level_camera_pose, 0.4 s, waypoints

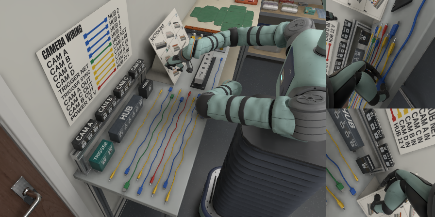R 61 665 912, 12 93 34, -94 0 34, 13, tips 14 21 90, 14 57 91, 5 36 63. L 202 830 751, -13 93 -33, 94 1 -35, 5, tips 15 -27 90, 15 -52 91, 5 -37 57. Base. Camera 829, 0 72 70, 100 0 0
R515666478512593534406500534013t500500500i500500500m500500500 L550707438487593467594501465005t500500500i500500500m500500500 B500500500

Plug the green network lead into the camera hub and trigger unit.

Ri500499500 L549704435487593467594500465000t502490495i502510495m500500496
